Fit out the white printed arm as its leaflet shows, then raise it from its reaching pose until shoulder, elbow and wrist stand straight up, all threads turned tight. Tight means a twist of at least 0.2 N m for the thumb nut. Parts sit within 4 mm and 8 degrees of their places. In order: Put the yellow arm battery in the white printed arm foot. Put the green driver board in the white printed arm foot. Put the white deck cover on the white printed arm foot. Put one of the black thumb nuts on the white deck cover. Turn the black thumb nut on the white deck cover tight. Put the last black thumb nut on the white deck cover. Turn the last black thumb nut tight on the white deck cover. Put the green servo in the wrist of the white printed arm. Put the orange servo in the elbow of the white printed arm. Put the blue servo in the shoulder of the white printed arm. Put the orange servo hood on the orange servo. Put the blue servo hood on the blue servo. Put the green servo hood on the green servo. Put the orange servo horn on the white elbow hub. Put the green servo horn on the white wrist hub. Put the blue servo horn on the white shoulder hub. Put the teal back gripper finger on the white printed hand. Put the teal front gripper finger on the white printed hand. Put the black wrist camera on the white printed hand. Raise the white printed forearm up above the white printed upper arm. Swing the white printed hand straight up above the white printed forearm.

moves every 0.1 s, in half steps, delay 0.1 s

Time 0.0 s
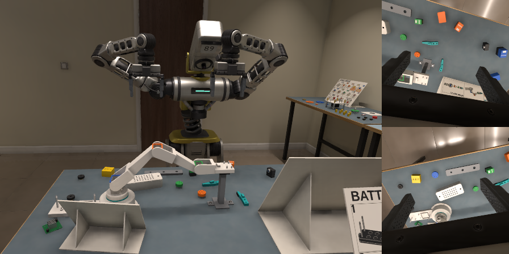C516 R453549519500600500599500515110e396511561 L535543504499600500599500516110e592503545

hold
R500494500 L500494500
R500480500e500482500 L500480500e500482500
R500464500e500464500 L500464500e500464500
R500456500e500454500 L500454500e500454500
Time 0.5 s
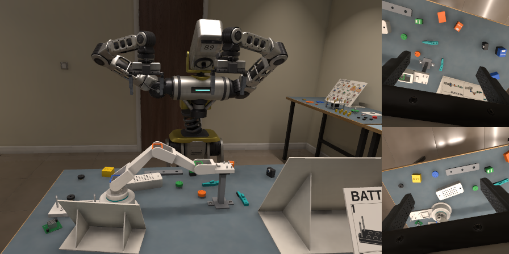C516 R453546519500600500599500515110e396510561 L535540504499600500599500516110e591501545

R500456500e500456500 L500456500e500456500
R500464500e498460500 L500464500e502460500
R500480500e498478500 L500482500e502476500
L500496500
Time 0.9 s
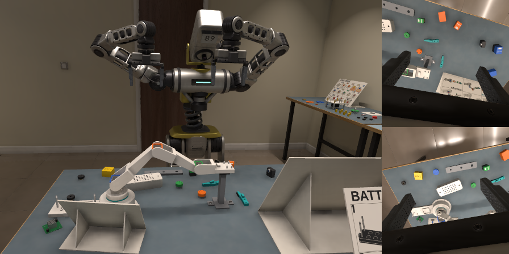C516 R453538519500600500599500515110e396500561 L535531504499600500599501516110e591492545

hold
R500500500
hold
hold
B500500497
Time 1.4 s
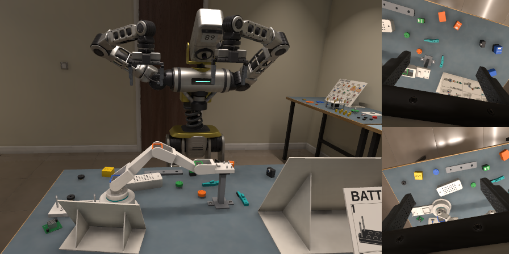C516 R453538519500600500599500515110e396499561 L535532504499600500599500516110e592491545

B500500491
B500500482
B500500473
R498500500 L498500500 B500500465
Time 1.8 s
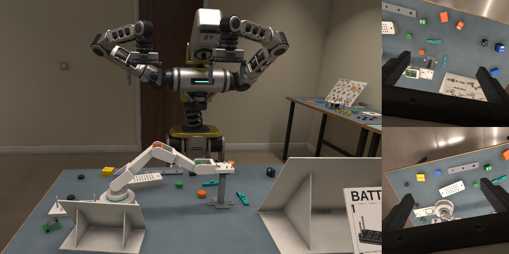C516 R450538521500600500599500511110e395499564 L531532503499600500599501512110e590491543

B500500457
B500500450
B500500444
L498500500 B500500438
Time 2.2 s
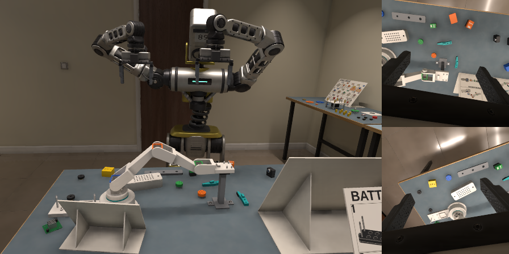C516 R439538530500600500600500497110e391499579 L517532501500600500600500498110e582491534

B500500432
R498500502 B500500427
B500500423
B500500420
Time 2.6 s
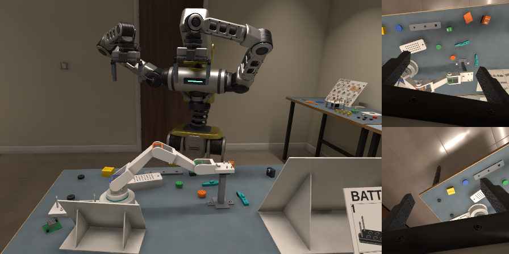C516 R426538547500600500597500477110e389500603 L496532502500600501597500478110e567491521

B500500419
B500500418
B500500417
B500500418
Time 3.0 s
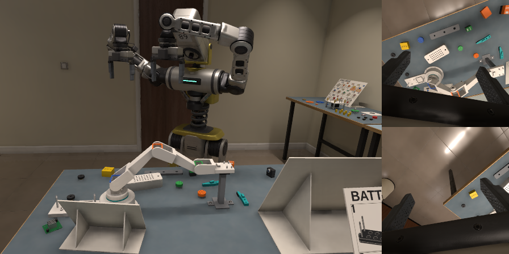C516 R415538569500600500589500454110e393500633 L472532508500600501589500455110e545491509

B500500420
B500500422
B500500425
B500500430
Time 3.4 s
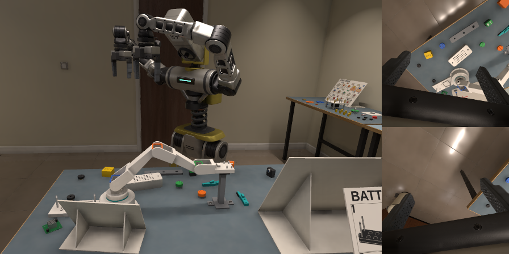C516 R410538593500600500575500434110e404500660 L450532520500600501576500435110e522491504

B500500435
B500500441
B500500448
R500500498 B500500455
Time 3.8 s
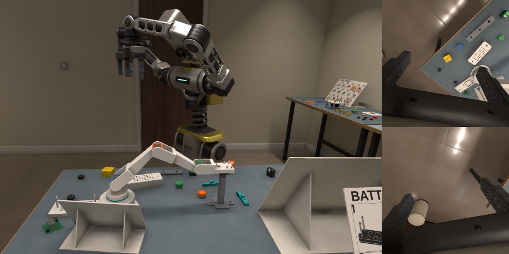C516 R410538612500600500561500421110e417500680 L436532533500600501562500421110e502491503

B500500462
B500500469
L502500498 B500500478
B500500487
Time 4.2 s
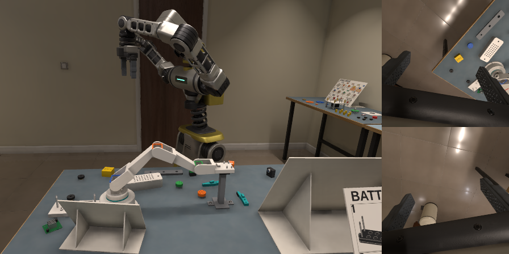C516 R411538623500600500552500415110e427500690 L429532541500600500553500415110e490491505

R500500498 B501500495
B507500499
R500500498 B519500501
B532500500
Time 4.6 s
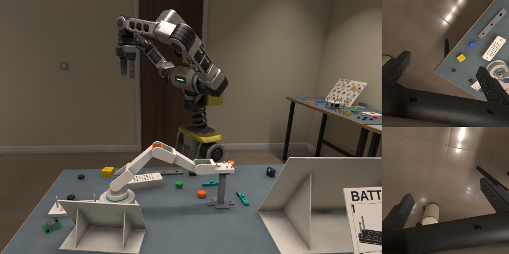C516 R411537623500600500551500414110e429499692 L427531542500600500552500414110e487491505

B543500500
B552500500
B559500500
B563500500
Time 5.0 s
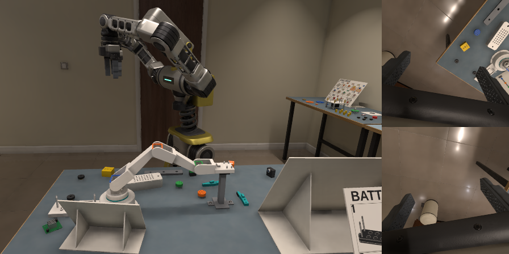C516 R394537613500600500551500414110e414499683 L410531531500600500552500414110e473491496

B564500500
B562500500
B558500500
B551500500
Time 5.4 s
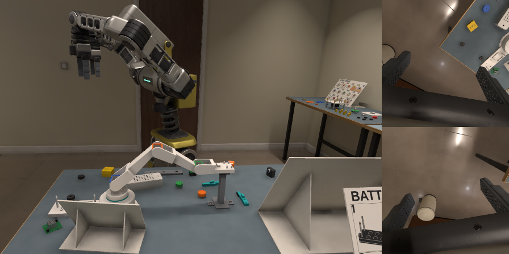C516 R370538599500600500551500414110e390499668 L386532517500600501552500414110e449491482

B542500500
B532500500
B520500500
B507500502
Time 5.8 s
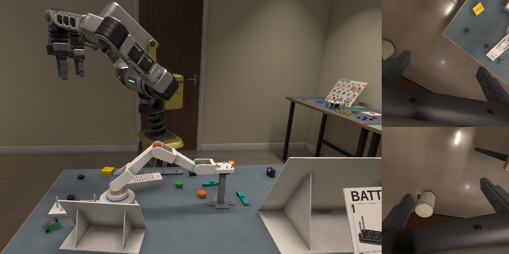C516 R355538590500600500551500414110e374499659 L371532508500600501552500414110e433491472

B500500512
B499500530
L502500498 B500500546
R497500494 B500500556
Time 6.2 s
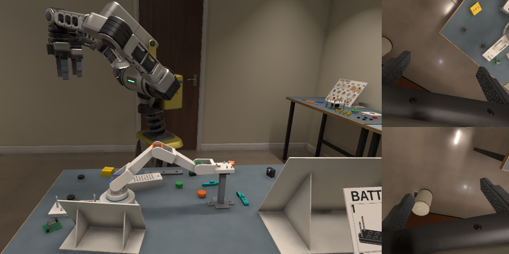C516 R354537584500600500556500417110e369499654 L375531504500600500557500418110e435491470

L501500496 B500500558
B501500551
B501500537
L496500500 B500500518
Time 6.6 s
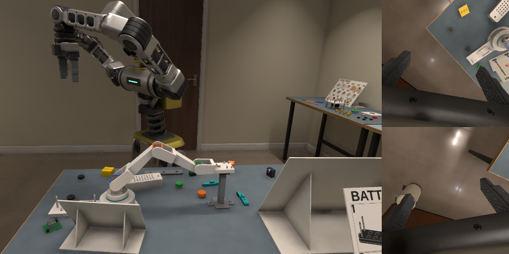C516 R352537567500600500568500427110e356499639 L387531491500600501569501428110e452491468

L496500502
R500500504
hold
hold
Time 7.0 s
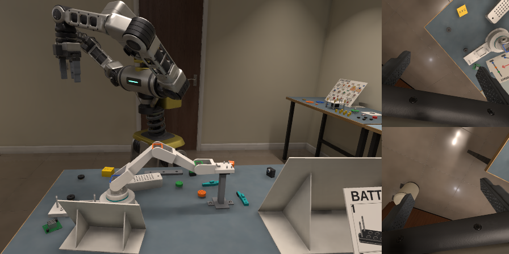C516 R352537566500600500570500428110e353499636 L388531491500600501570500429110e455491468

L500500500
hold
hold
hold
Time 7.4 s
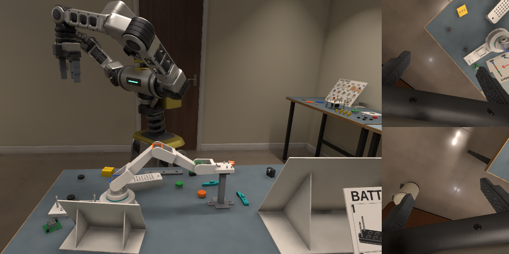C516 R352537566500600500570500428110e353499636 L388532491500600501570500429110e455491468

L518520502501482506500
L538544501500460512460
L558566495498442518460
L565580488499430522463e595506468
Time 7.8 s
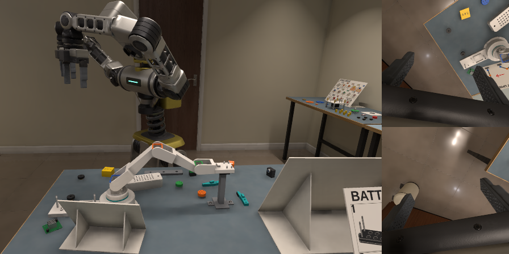C516 R352537566500600500570500428110e353499636 L393538491494600499583505444084e460491465

L564592478497424523500e590508477
L557598469493422521500e569508485
L546606466494420517500e537510489
L535610471498418512500e505508493
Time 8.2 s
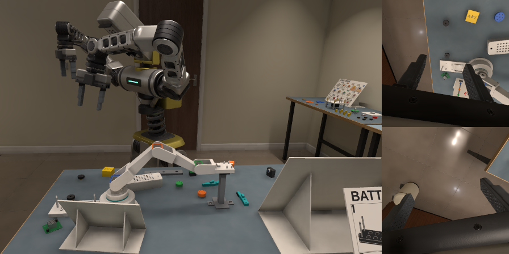C516 R352537566500600500570500428110e353499636 L406558485480597488598519496062e478493460

L527614487505414509500e473512493
L521614505513412506500e449518492
L517612524519412504500e436526490
L515608536522414501500e430538491
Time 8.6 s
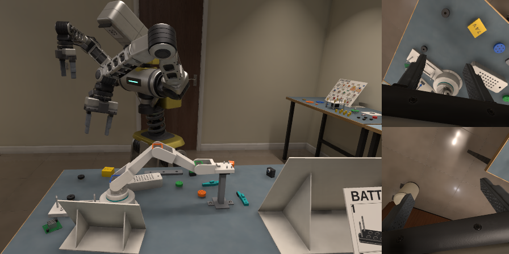C516 R352537566500600500570500428110e353499636 L411583484485597482579523556062e474496458

L514604545526416497500
L512600547526418495500e443578477
L509592543521426493500e453584478
L507580537517440492500
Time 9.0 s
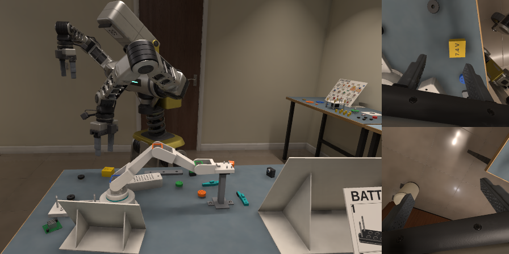C516 R352537566500600500570500428110e353499636 L414606494496600494532507594062e459508455

L505560524509464495500
L501542510e487542494
L500522502
hold
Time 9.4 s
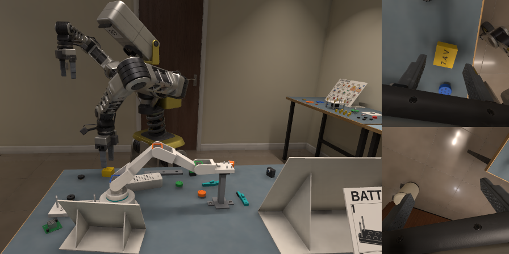C516 R352538566500600500570500428110e353499636 L415618498500600499510501599062e453520453

hold
hold
L500520500502498500500e505528491
L498540500e504552487
L500544498
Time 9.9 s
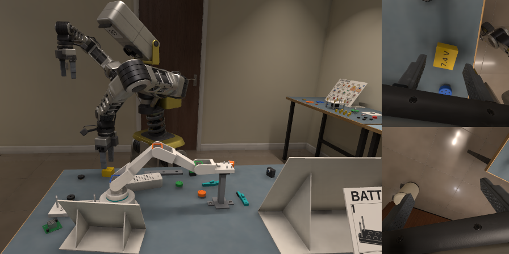C516 R352537566500600500570500428110e353499636 L415619498500600500510500599062e453524452

L500534498
L500520502
L500508502
L500502500500500502500
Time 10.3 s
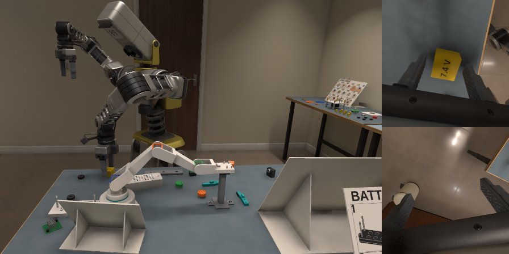C516 R352537566500600500570500428110e353499636 L415627498500600500510500600062e452531451

hold
L500500500500500500460
L500500500500500500460
L498500500500500500460
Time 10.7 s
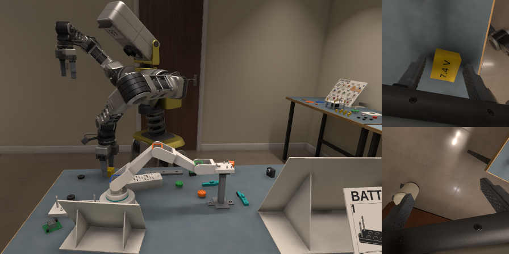C516 R352537566500600500570500428110e353499636 L415627498499600500510500600061e453531451

L500500500500500500463
hold
hold
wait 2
L500472496500498500500
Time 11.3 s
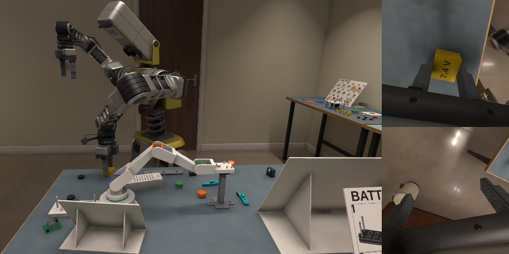C516 R352537566500600500570500428110e353499636 L415627498499600500510500600038e453531451

L498446484502494498500
L495444446507484495500
L494458406511474495500
L492470384510476499500
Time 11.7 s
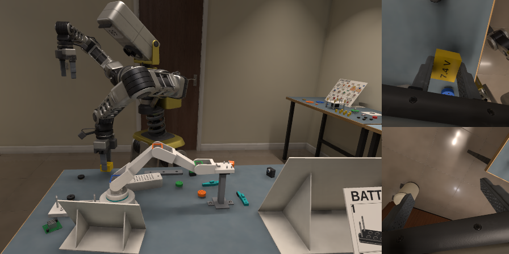C516 R352537566500600500570500428110e353499636 L414619493501600502504498600038e459526450

L491476378504486501500
L492480374496494502500
L496486373493498505500e540498495
L504496374492500503500e526504497
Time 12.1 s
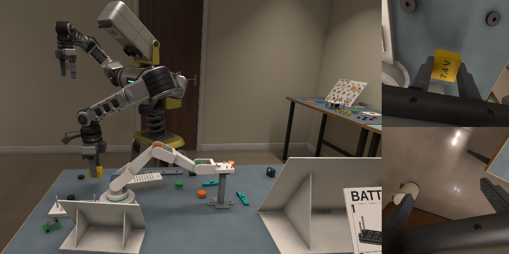C516 R352537566500600500570500428110e353499636 L412613467500600506492494599038e474525446

L509506380492498501500
L514518400492494499500e516526496
L515524424494494499500e512528497
L511530458496496499500e504526498
